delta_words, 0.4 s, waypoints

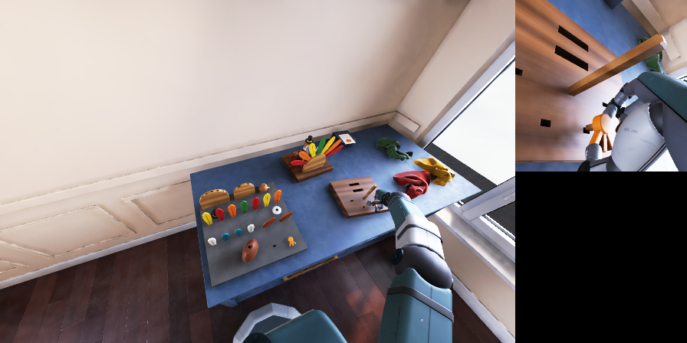R 617 799 442, 17 98 -6, 37 0 93, 23, tips 16 21 106, 17 72 108, 6 45 63. Base. Head 70 50. Camera 855, 0 77 64, 100 0 0

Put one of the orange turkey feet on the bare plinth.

R right 1 down 2 near 2 close 15t500506498i501493498m500500500 B500500500
